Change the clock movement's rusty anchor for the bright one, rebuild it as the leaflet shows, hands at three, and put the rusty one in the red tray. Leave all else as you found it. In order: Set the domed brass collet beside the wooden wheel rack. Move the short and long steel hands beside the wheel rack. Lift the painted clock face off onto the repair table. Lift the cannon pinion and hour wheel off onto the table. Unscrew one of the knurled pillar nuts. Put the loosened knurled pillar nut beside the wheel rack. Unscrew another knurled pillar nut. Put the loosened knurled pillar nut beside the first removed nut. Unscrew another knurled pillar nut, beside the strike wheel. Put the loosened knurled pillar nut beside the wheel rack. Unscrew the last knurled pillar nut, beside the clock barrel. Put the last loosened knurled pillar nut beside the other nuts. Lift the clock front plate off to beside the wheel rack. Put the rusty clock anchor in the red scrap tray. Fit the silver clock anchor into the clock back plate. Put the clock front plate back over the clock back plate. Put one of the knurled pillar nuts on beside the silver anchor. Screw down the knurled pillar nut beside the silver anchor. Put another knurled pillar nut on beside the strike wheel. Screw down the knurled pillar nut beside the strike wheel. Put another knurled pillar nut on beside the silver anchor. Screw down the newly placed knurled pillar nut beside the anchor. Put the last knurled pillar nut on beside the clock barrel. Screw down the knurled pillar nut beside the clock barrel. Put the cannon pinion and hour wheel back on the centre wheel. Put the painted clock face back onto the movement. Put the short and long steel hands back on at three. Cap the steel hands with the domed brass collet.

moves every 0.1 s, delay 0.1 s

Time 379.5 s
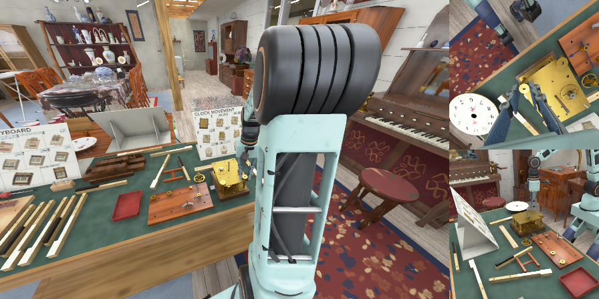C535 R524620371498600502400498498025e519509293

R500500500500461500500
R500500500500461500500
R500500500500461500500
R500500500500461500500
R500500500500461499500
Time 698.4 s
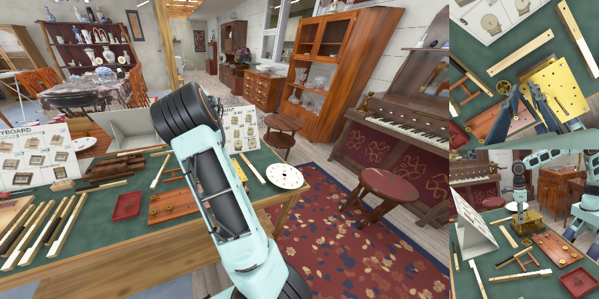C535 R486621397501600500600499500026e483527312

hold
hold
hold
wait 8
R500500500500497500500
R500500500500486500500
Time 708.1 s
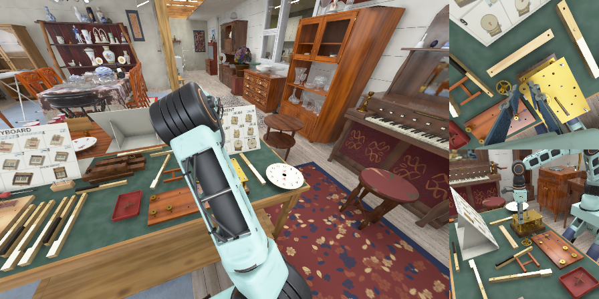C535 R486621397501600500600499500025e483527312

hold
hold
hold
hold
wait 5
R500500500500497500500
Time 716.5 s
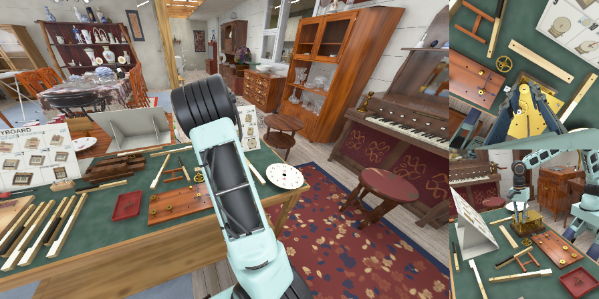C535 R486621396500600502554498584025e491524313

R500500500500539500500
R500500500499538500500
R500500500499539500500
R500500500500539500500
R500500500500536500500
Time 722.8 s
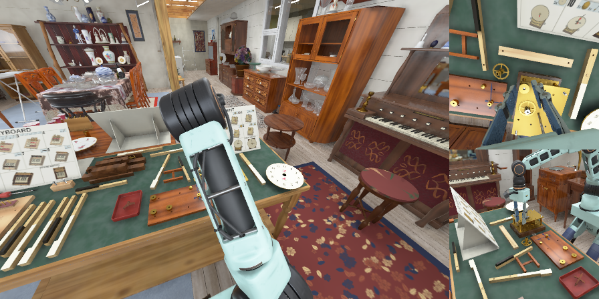C535 R486621396501600501570498571039e487525313

R500501500500471500500
R500500500500471500500
R500500500500470500500
R500500500500470500500
R500500500500470500500
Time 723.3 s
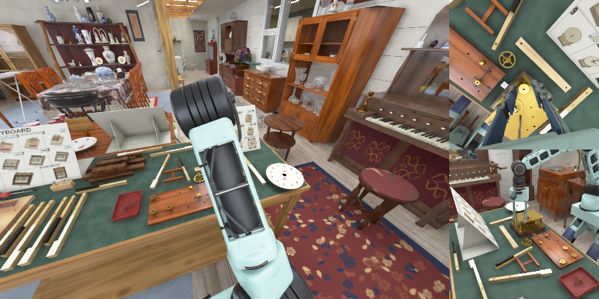C535 R487621396501600502520498598039e491524314

R500500500500470500500
R500500500500470500500
R500500500500470500500
R501500500500470500500
R500500500500470500500
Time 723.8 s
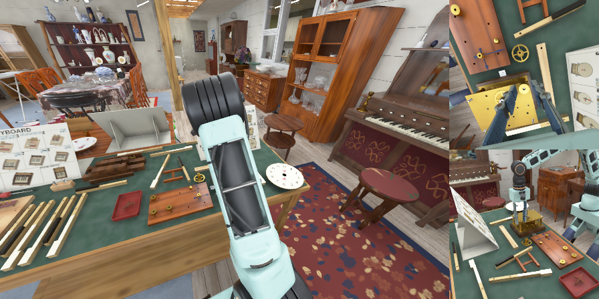C535 R487621396500600502463498593039e495523314

R500500500500470500500
R500500500500470500500
R500500500500470500500
R499500500500470500500
R500500500500470500500
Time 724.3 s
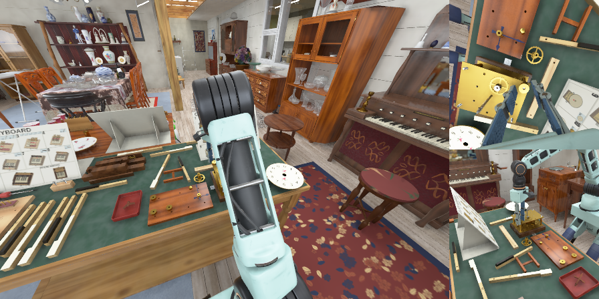C535 R487621397499600501418498557039e499522315

R500500500500470500500
R501500500500470500500
R500500500500473500500
R500500500500484500500
hold
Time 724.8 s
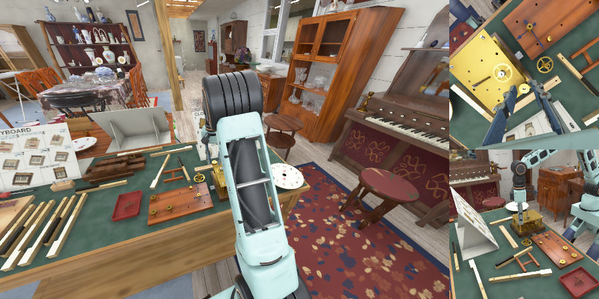C535 R488621397498600501400498509039e502522315

hold
hold
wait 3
R500500500500500500461
hold
hold
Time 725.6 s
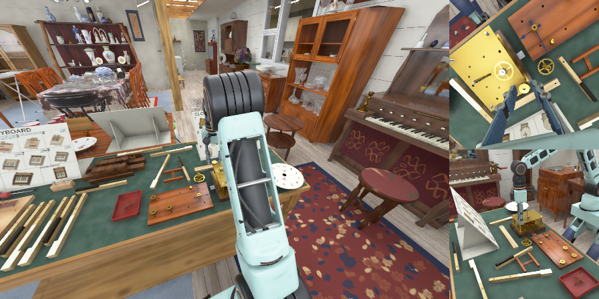C535 R488621397498600501400498501039e503522316

hold
hold
hold
hold
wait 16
R500500500500501500500
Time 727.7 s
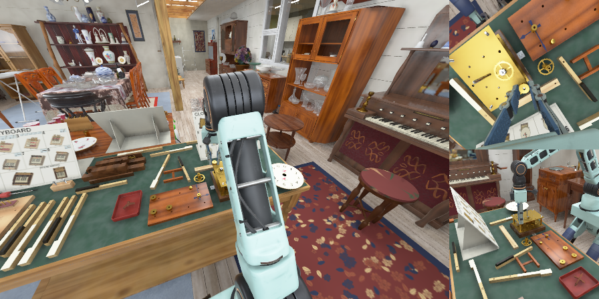C535 R488621397498600501400498501025e503522316

R500500500500507500500
R500500500500513500500
R500500500500515500500
R500500500500515500500
R500500500500515500500
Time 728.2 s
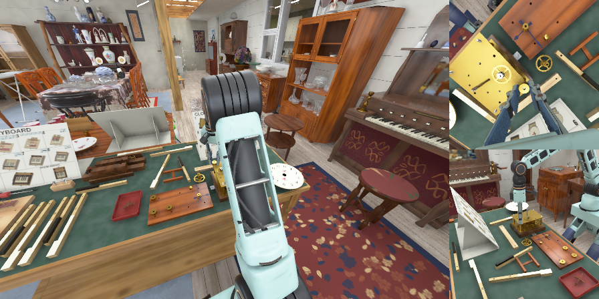C535 R488621397498600501402498519025e502522315

R500500500500515500500
R500500500500515500500
R500500500500515500500
R500500500500515500500
R500500500500515500500
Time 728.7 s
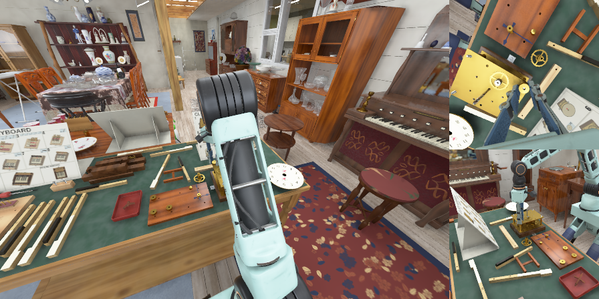C535 R488621397499600501412498547025e500522315

R500500500500515500500
R500500500500515500500
R500500500500515501500
R500500500500515501500
R500500500500515500500
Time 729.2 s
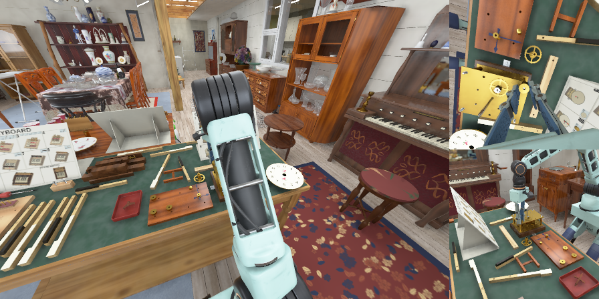C535 R488621396499600501429498570025e498522315

R499500500500515500500
R499500500500515500500
R500500500500513500500
R500500500500508500500
hold
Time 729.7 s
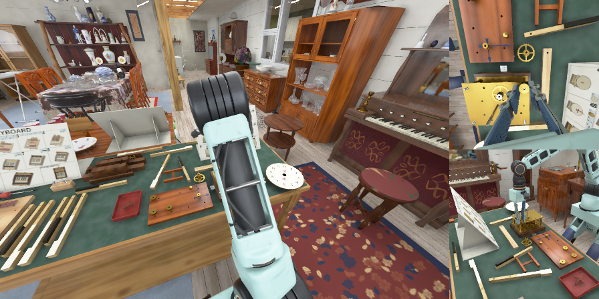C535 R487621396499600502448498586025e497523315

hold
R499500500500503500500
R499500500500517500500
R500500500500530500500
R500500500500536500500
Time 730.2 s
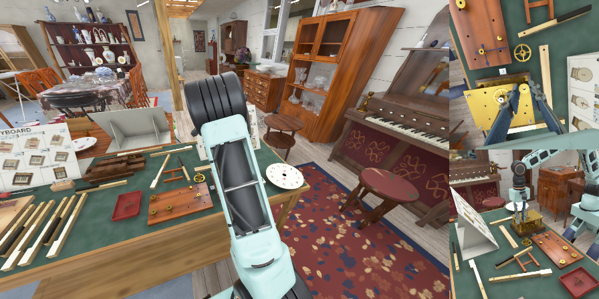C535 R487621396499600502461498592025e496523314

R500500500500536500500
R500500500500536500500
R499500500500537500500
R499500500500537500500
R500500500500536500500
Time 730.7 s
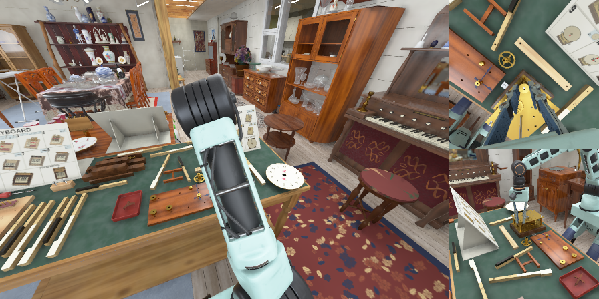C535 R487621396501600502535498593025e491524313

R500500500500536500500
R500500500500536500500
R500500500500536500500
R500500500500536500500
R499500500500537501500
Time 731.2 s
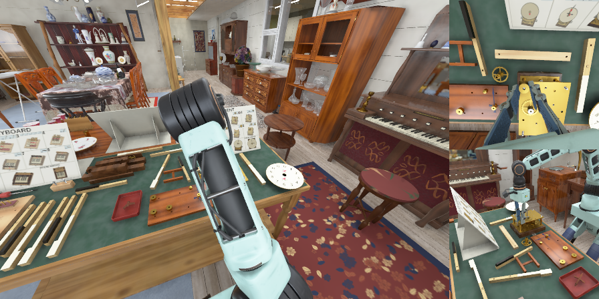C535 R486621396502600501587498550025e486526313

R499500500500537501500
R500500500500533500500
R500500500500520500500
hold
hold
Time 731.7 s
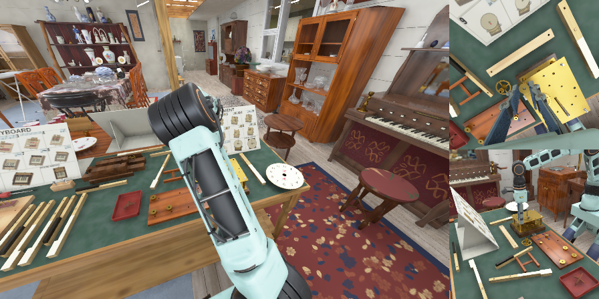C535 R486621397502600500600498500025e482528312

R500500500500500500514
hold
hold
hold
hold
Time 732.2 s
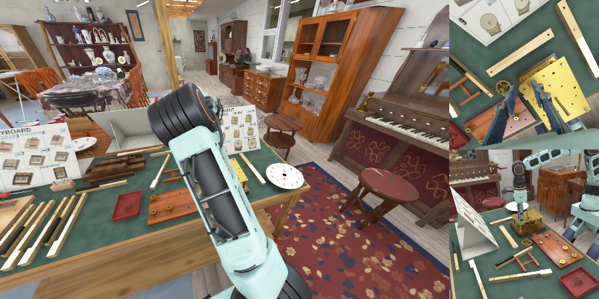C535 R486621397502600500600498499039e482528312

hold
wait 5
R500500500500497500500
R500500500500486500500
R500500500500475500500
R500500500500470500500
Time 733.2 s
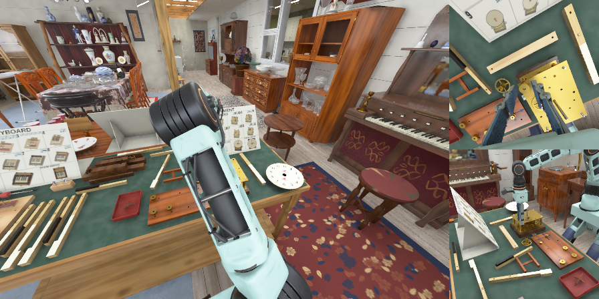C535 R486621397502600500600498509039e483527312

R500500500500470500500
R501500500500470500500
R500500501500470500500
R500500501500470500500
R500500500500470500500
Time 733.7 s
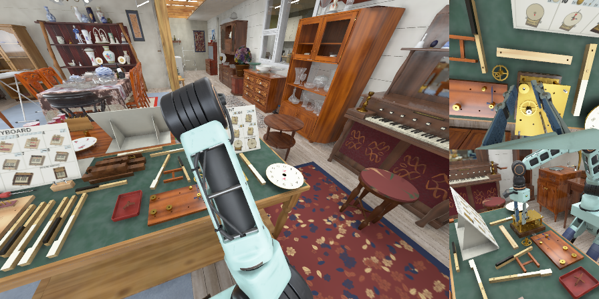C535 R486621396501600501579498562039e487525313

R500500500500470500500
R499500500500469500500
R500500500500470500500
R500500500500470500500
R500500500500470500500
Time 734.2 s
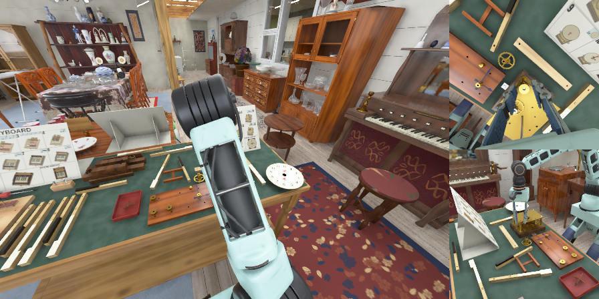C535 R487621396501600502526498597039e491524314

R500500500500470500500
R501499500500471500500
R500499500500470500500
R500500500500470500500
R500501500500470500500
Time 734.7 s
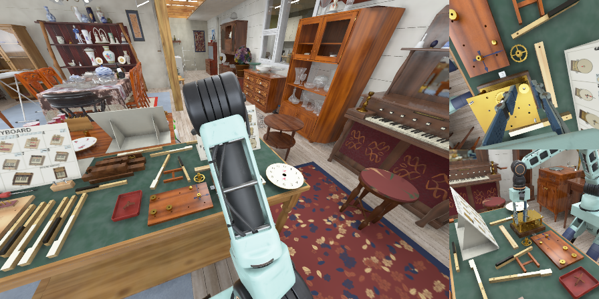C535 R487621396500600502469498595039e495523314

R500500500500470500500
R500500500500470500500
R500500500500470500500
R500500500500470500500
R500500500500470500500
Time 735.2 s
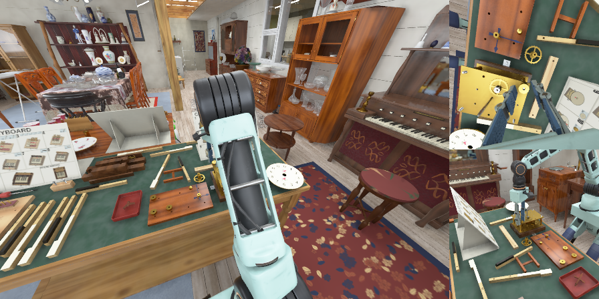C535 R488621397499600502422498562039e499522315

R500500499500470500500
R500500500500470500500
R500500500500470500500
R500500500500473500500
R500500500500484500500
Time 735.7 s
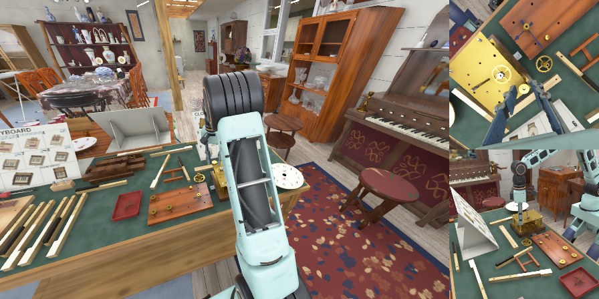C535 R488621397498600501400498509039e503522315

hold
hold
hold
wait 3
R500500500500500500461
hold
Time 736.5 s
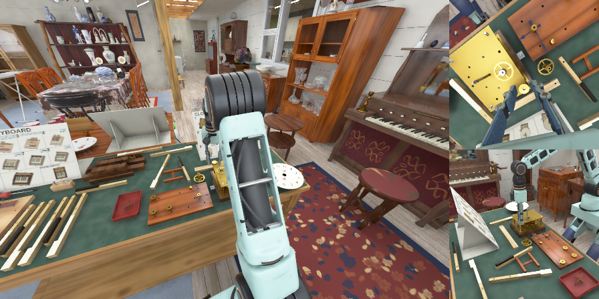C535 R488621397498600501400498501039e503522316

hold
hold
hold
hold
hold
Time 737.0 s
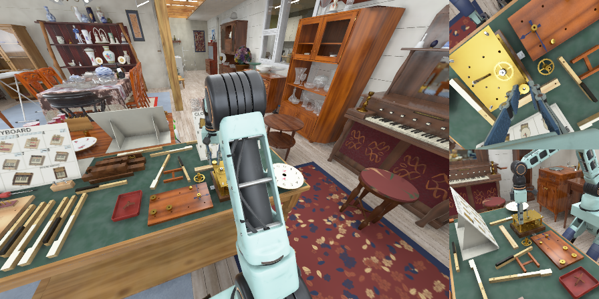C535 R488621397498600501400498501025e503522316

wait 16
R500500500500504500500
R500500500500518500500
R500500500500532500500
R500500500500536500500
R500500500500528500500
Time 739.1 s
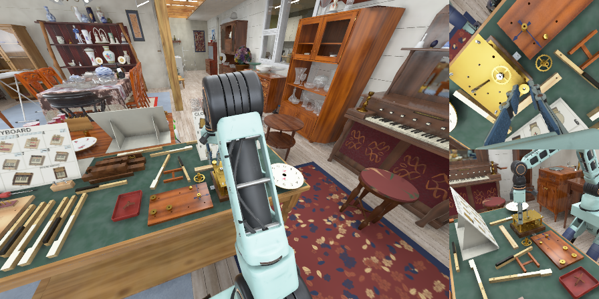C535 R488621397498600501403498526025e502522315

R500500500500518500500
R500500500500514500500
R500500500500514501500
R500500500500514501500
R500500500500513500500
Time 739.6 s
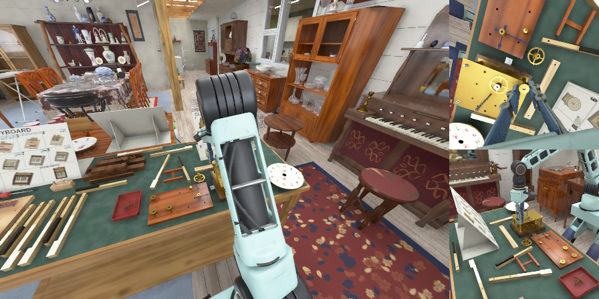C535 R488621396499600501420498560025e500522315

R500500500500513500500
R500500500500514500500
R500500500500497500500
hold
hold
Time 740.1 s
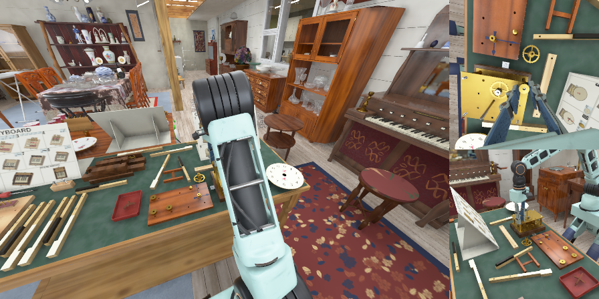C535 R487621396499600501430498571025e499522315

hold
hold
R500500500500500500515
hold
hold
hold
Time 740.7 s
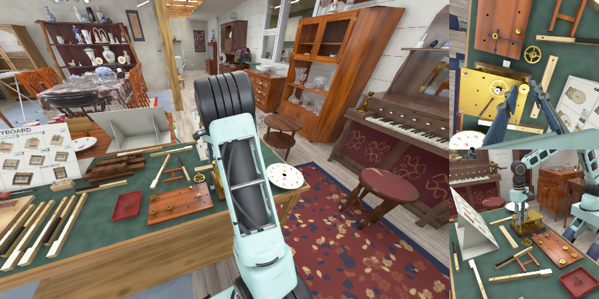C535 R487621396498600501428498569034e499522315

hold
hold
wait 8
R500500500500497500500
R500500500500486500500
R500500500500475500500
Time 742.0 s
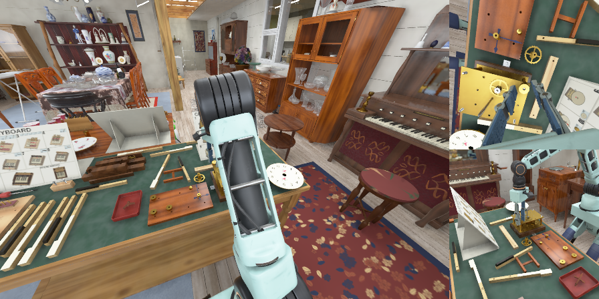C535 R487621396498600501426498568040e499522315

R500500500500470500500
R500500500500469500500
R500500500500470500500
R500500500500473500500
R501500501500484500500
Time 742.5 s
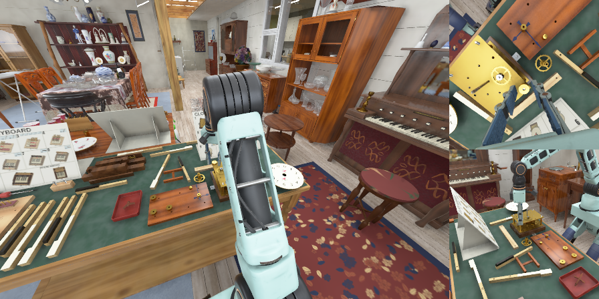C535 R488621397498600500401498515040e502522316

hold
R500500500
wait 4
R500500500500500500460
hold
hold
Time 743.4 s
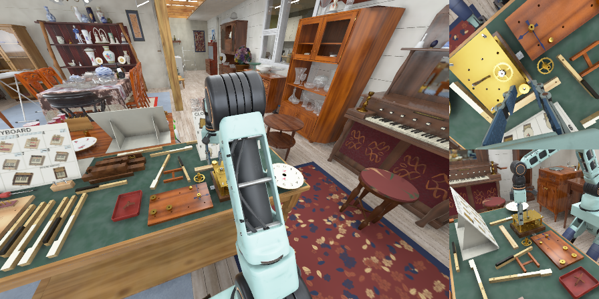C535 R488621397498600500400498506039e503522316

hold
hold
hold
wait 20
R500500500500501500500
R500500500500505500500
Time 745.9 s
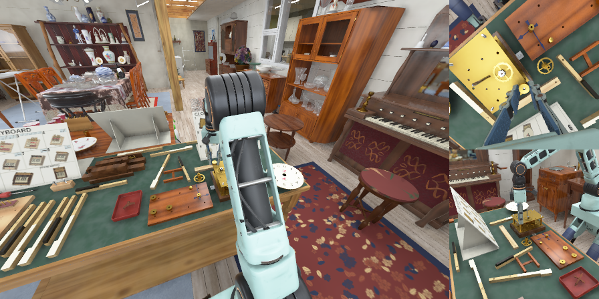C535 R488621397498600500400498506025e503522316

R500500500500510500500
R500500500500511500500
R500500500500508500500
R500500500500506500500
R500500500500505500500
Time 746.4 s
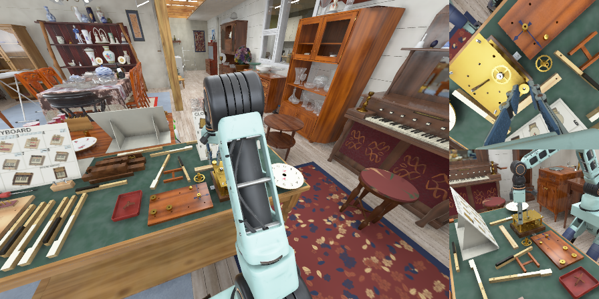C535 R488621397498600500402498518025e503522316

R500500499500504500500
R500500499500504500500
R500500500500504500500
R500500500500504500500
R500500500500504500500
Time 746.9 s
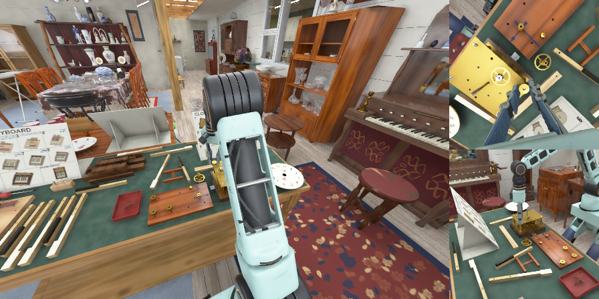C535 R488621397498600501403498525025e502522316

R500500500500505500500
R500500500500508500500
R500499500500510500500
R500499500500511500500
R500499500500511500500
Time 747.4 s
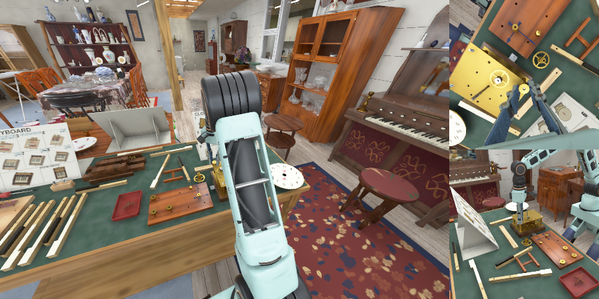C535 R488621397498600501407498536024e502522315

R500499500500511500500
R500499500500511500500
R500499500500510500500
R500498500500510500500
R500498500500511500500
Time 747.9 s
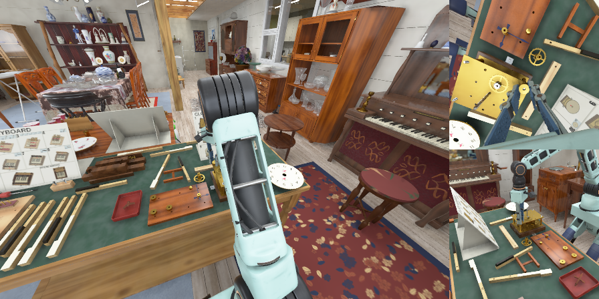C535 R488622396498600501415498553023e500522315

R500498500500509500500
R500500500500497500500
hold
hold
hold
